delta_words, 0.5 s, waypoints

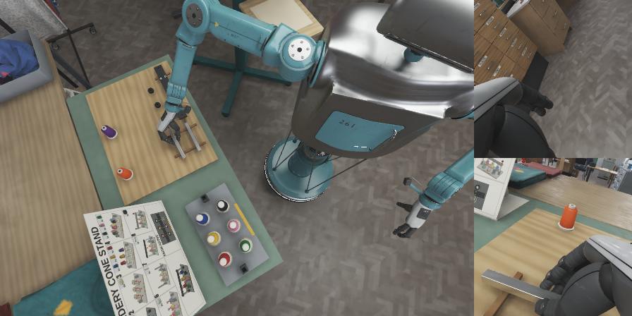R -292 881 366, 22 89 -41, -89 0 -47, 9, tips 15 34 124, 22 58 126, 4 59 125. L 619 942 43, 0 100 0, 28 0 96, 96, tips 15 12 123, 21 -106 124, 4 -106 125. Base. Camera 928, -3 95 31, 100 3 0

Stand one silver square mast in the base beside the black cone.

R right 57 up 63 near 99 tipaway 29 ccw 1 tipleft 17 close 9t501512496i499491497m500497498 L right 0 B500500500
